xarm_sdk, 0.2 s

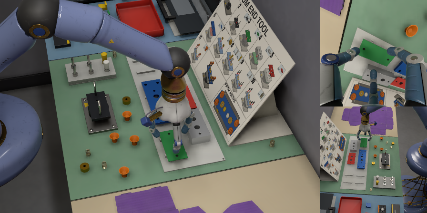R 556 -150 59, -1 0 -100, 12 99 0, 69, tips 0 -43 147, 37 21 146, -37 21 146. Base. Camera 231 -1067 1092, 22 69 -69, 95 -30 0
arm.set_servo_cartesian([555.8, -149.9, 59.5, 180.0, -0.3, 173.2])
arm.set_gripper_position(413)
arm.move_thumb(0.0, -42.8, 146.6)
arm.move_index(36.9, 21.1, 146.4)
arm.move_middle(-36.8, 21.1, 146.3)
base.move(0.0, 0.0, 0.0)

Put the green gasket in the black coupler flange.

arm.set_servo_cartesian([560.6, -155.3, 43.8, 180.3, 0.2, 176.1])
arm.set_gripper_position(412)
arm.move_thumb(0.0, -42.7, 146.3)
arm.move_index(37.2, 21.5, 146.8)
arm.move_middle(-36.9, 21.1, 146.7)
base.move(0.1, 0.1, 0.0)
